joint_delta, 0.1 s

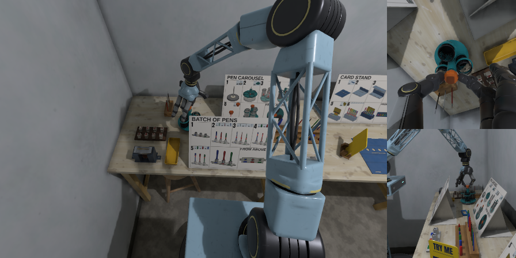R joints 4 44 36 100 -32 41 -102, 704 285 168, 5 9 -99, -86 50 0, 28, tips 0 -27 175, 30 94 176, 0 24 177, -30 102 174. Torso joints 554. Camera 13 209 896, 59 4 -81, 7 -100 0

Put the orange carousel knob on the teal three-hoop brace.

R500500500500500500500485t500503499i500500500m500497499r500502499
